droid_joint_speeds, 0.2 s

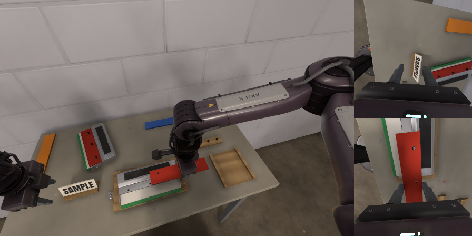R joints 100 25 -111 114 -71 -4 79, 401 -60 83, 9 1 -100, 98 16 9, 50. L joints 123 94 -124 131 -84 -9 46, 352 367 124, 16 3 -99, 97 17 16, 50. Torso joints 797. Base. Camera 135 -7 629, 69 -8 -72, -11 -99 0

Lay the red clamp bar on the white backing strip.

[-0.05, -0.70, 0.13, -0.16, -0.05, -0.06, 0.56, 0.64, 0.01, 0.00, 0.01, 0.01, -0.02, 0.02, 0.01, 0.54, -0.006, 0.000, 0.000, 0.00]
